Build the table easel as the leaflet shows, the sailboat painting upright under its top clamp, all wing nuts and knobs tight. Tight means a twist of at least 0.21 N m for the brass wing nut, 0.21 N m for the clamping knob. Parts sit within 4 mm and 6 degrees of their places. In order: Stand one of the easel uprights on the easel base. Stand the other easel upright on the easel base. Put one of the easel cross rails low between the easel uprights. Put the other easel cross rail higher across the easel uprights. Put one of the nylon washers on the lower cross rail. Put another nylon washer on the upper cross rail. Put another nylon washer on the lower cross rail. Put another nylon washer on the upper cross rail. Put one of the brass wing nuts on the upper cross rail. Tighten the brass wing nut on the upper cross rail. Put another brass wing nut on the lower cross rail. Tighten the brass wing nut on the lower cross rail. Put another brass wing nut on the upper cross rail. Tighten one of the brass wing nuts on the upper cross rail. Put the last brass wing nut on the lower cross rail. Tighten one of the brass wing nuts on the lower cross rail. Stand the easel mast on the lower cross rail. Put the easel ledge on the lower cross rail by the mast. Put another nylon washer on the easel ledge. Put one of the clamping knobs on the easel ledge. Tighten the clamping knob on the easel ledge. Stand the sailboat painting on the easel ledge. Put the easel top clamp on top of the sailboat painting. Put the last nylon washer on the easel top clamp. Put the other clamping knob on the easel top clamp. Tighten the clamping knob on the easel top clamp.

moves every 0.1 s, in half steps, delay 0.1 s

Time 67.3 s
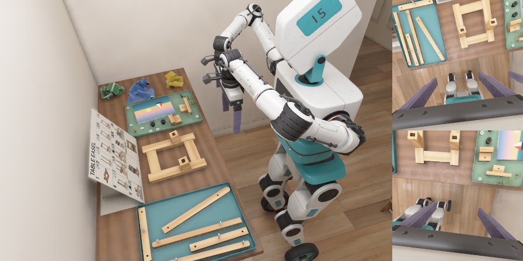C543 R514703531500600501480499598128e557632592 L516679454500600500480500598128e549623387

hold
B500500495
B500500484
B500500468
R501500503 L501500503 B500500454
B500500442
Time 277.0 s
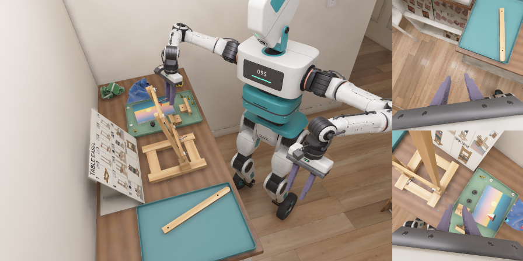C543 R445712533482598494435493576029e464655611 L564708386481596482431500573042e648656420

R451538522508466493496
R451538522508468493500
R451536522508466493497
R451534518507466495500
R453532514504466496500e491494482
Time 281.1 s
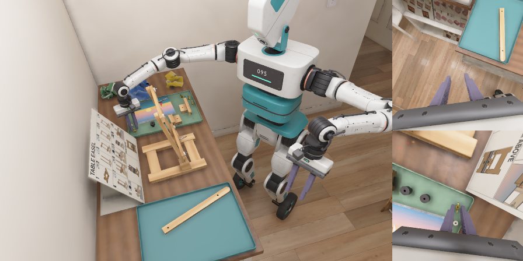C543 R390752532499600500412499452018e453669570 L564708386481596482431500573042e648656419

R500512500
R499506502
hold
hold
hold
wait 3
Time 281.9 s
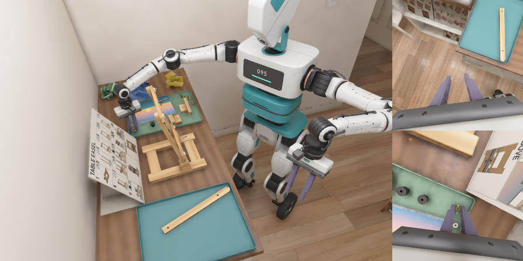C543 R390755532499600500412499452018e453670570 L564708386481596482431500573042e648656419

hold
hold
R500498500
R500496500500500500496
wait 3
R500500500500500500496
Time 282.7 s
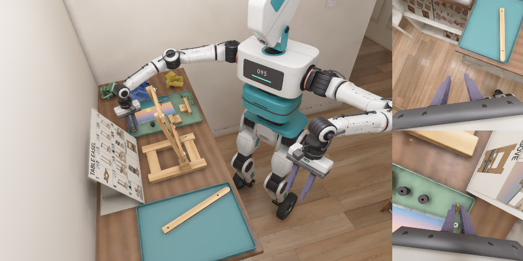C543 R390754532499600500412499452014e453670570 L564708386481596482431500573042e648656419

hold
R500500500500500500497
hold
R500500500500500500497
hold
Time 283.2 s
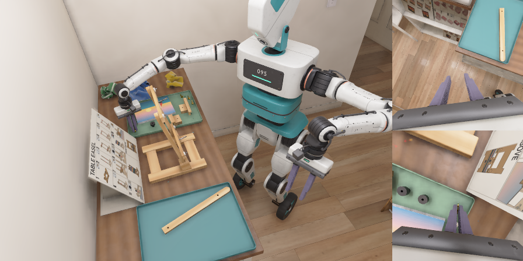C543 R390754532499600500412499452002e453670570 L564708386481596482431500573042e648656419

hold
hold
hold
R500500500500500500505
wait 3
R500492500
R500482500
R502468501e501478507
R508458502
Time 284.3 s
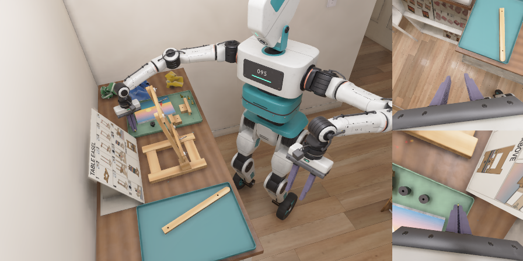C543 R390752532499600500412499452002e453669570 L564708386481596482431500573042e648656419

R523450507500498500500
R538448513
R553452515500498500500
R564458519500496500500e516470575
R569462519500494500500
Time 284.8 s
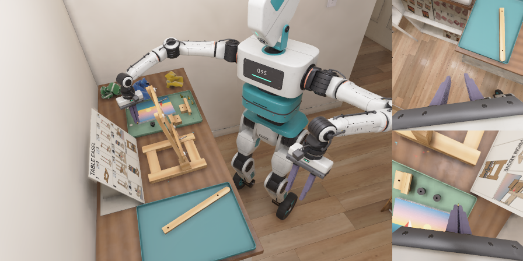C543 R398739534498600500413498451002e454660584 L564708386481596482431500573042e648655419

R571462518498494499500
R570464517499492502500
R571468516499492502500
R572466509499490502500
R571462507501490503500
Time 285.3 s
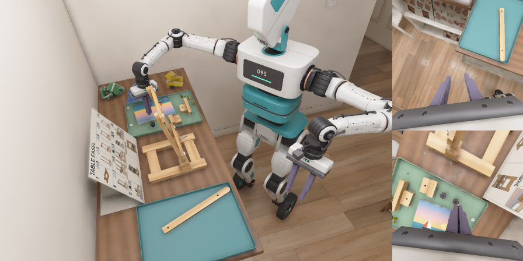C543 R417729539495600498417495445002e460658604 L564708386481596482431500573042e648656419

R567458500502488505500
R564458492501484507500
R561456481502480510500e508488511
R558454473501476512500
R558452469502474514500
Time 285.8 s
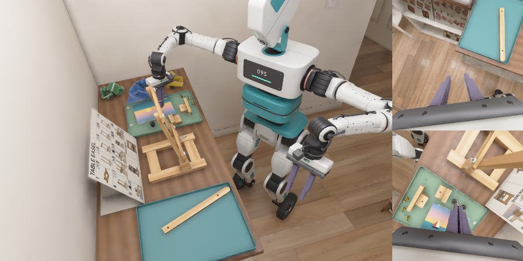C543 R434718539487599497425488434002e464658612 L564708386481596482431500573042e648656419

R558452469501474516500
R556454468501474516500
R555456467502474514500
R549462464504474515500
R543466464505472516500e495456466
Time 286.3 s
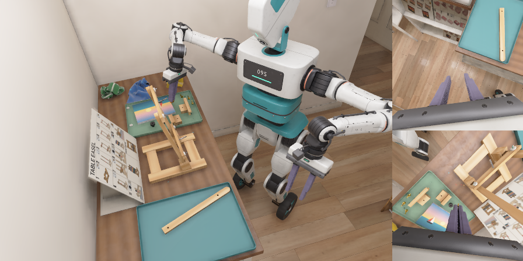C543 R450705530473596493446479418002e463652608 L564708386481596482431500573042e648656419

R534470463507472517500
R525474463511472519500
R519476463512472520500
R514476463512472520500
R510476462512472522500
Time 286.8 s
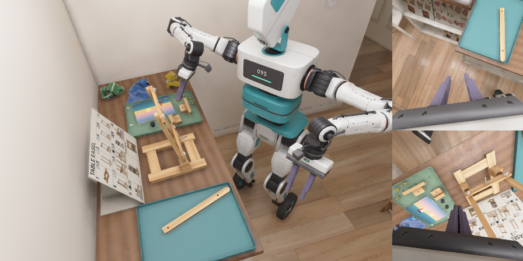C543 R459697520458591492473479406002e462640596 L564708386481596482431500573042e648656419

R510476462513472522500
R510476462513472522500
R511474461513472522500
R513474462512472520500
R513474462512472520500e516466454
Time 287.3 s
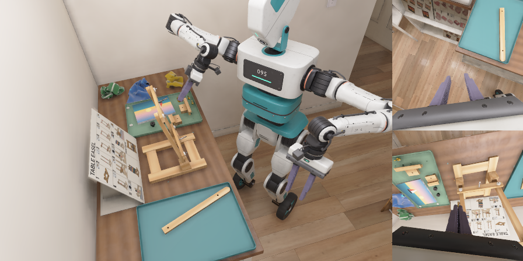C543 R462690510443581489503489401002e464630581 L564708386481596482431500573042e648656419

R510474462513472522500
R510474462513472522500
R512476463514474521500
R510476462514474521500
R508478462516474522500
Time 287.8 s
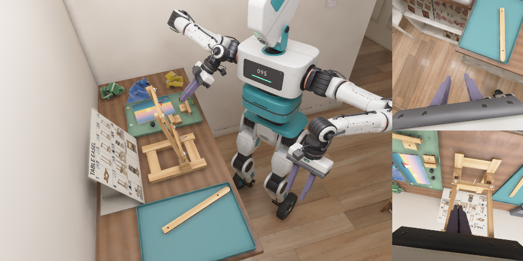C543 R465683499431570483529505404002e468623570 L564708386481596482431500573042e648655419

R506480462519476521500
R502482465523480521500
R501482467526484520500e532476454
R502482465528484521500e548464459
R502480465528484521500e548466462
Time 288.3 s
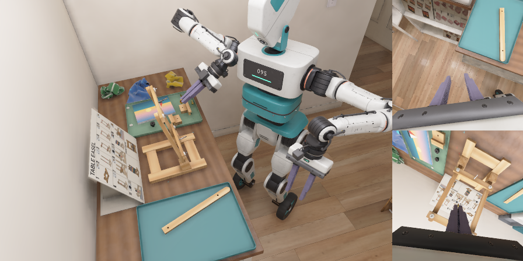C543 R467678489422559480544531416002e474617558 L564708386481596482431500573042e648656419

R499480466526484520500
R497482465527482518500
R498486463529482519500
R501486462528484521500
R501484462525484522500
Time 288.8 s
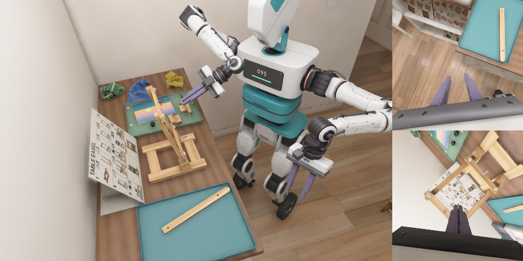C543 R467673480415549482548559435002e484612548 L564708386481596482431500573042e648656419

R500482464526484520500
R500480464528484521500
R500480464528484521500e531492475
R500480464526482520500
R502482465527482518500
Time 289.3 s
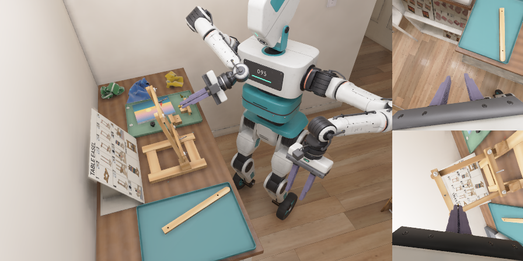C543 R467668469409536480541582460002e492611539 L564708386481596482431500573042e648656419

R502484465529484519500
R500482464526486520500
R496486469521486515500
R488494478519488512500
R482498487516492508500
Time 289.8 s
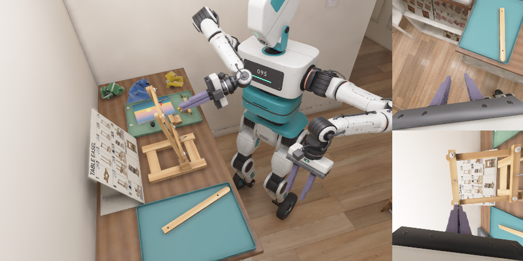C543 R468664460407525474529595487002e497610535 L564708386481596482431500573042e648656419

R478504491513496505500
R475508492512498504500
R472508493512498504500e483512498
R475506492510496503500
R479504492508496502500
